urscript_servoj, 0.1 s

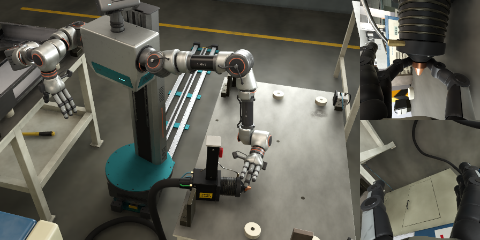R joints 95 0 -65 93 97 -114 5, 508 75 282, 0 0 -100, 0 100 0, 126, tips 0 -75 145, 23 74 147, 0 74 147, -23 74 147. L joints 41 113 -118 97 84 59 18, 250 829 51, 94 20 -28, -25 -15 -96, 21, tips 0 20 144, 23 -78 145, 0 -19 146, -23 -86 142. Torso joints 602. Base. Camera 1212 1202 1210, -63 -45 -63, -58 81 0
servoj([1.6557, -0.0019, -1.1363, 1.6166, 1.6854, -1.9981, 0.0914]) # right
rq_move(0) # right
set_thumb([0.000, -0.075, 0.145]) # right
set_index([0.023, 0.074, 0.147]) # right
set_middle([0.000, 0.074, 0.147]) # right
set_ring([-0.023, 0.074, 0.147]) # right
servoj([0.7239, 1.9787, -2.0639, 1.6978, 1.4744, 1.0344, 0.3095]) # left
rq_move(213) # left
set_thumb([0.000, 0.020, 0.144]) # left
set_index([0.023, -0.078, 0.145]) # left
set_middle([0.000, -0.019, 0.146]) # left
set_ring([-0.023, -0.086, 0.142]) # left
set_torso([0.602])
set_base([0.000, 0.000, 0.0000])

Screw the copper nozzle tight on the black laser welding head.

servoj([0.7251, 1.9788, -2.0639, 1.6994, 1.4742, 1.0362, 0.3081]) # left
rq_move(242) # left
set_thumb([0.000, 0.013, 0.142]) # left
set_middle([0.000, -0.006, 0.142]) # left
set_base([0.000, 0.000, 0.0002])
